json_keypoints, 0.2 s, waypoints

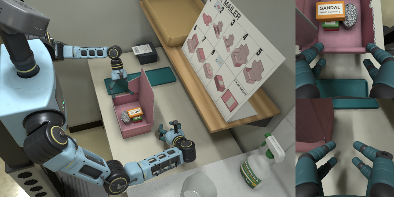R 542 -91 898, 0 85 -53, 100 0 0, 32, tips 19 -24 131, 19 24 131, -19 23 131, -19 -24 131. L 398 193 875, 0 -58 -81, -100 1 -1, 80, tips 19 49 131, 19 -48 131, -19 -48 131, -19 48 131. Base. Camera 201 -649 1906, 24 58 -78, 95 -32 6
{"right": {"points": [542.2, -193.4, 961.2, 516.3, -91.4, 898.0, 568.4, -91.5, 897.9], "thumb": [18.8, -24.4, 131.1], "index": [18.6, 23.9, 130.8], "middle": [-18.6, 23.3, 130.6], "ring": [-18.6, -24.1, 130.6]}, "left": {"points": [397.5, 262.7, 972.7, 347.6, 193.5, 874.5, 448.0, 192.6, 875.4], "thumb": [18.6, 48.5, 131.1], "index": [18.6, -48.1, 131.3], "middle": [-18.6, -47.8, 131.1], "ring": [-18.6, 48.3, 131.1]}, "base": [0.0, 0.0, 0.000]}

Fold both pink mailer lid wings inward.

{"right": {"points": [518.4, -182.3, 961.8, 489.1, -80.2, 898.4, 548.6, -80.6, 898.3], "thumb": [18.8, -30.4, 131.1], "index": [18.6, 30.9, 130.8], "middle": [-18.6, 30.3, 130.6], "ring": [-18.6, -30.1, 130.6]}, "left": {"points": [396.4, 261.8, 965.9, 348.3, 193.8, 866.7, 446.0, 193.4, 867.6], "thumb": [17.1, 47.3, 131.8], "index": [18.6, -46.6, 131.9], "middle": [-18.6, -47.5, 131.3], "ring": [-18.6, 48.3, 131.4]}, "base": [0.1, 0.0, 0.000]}
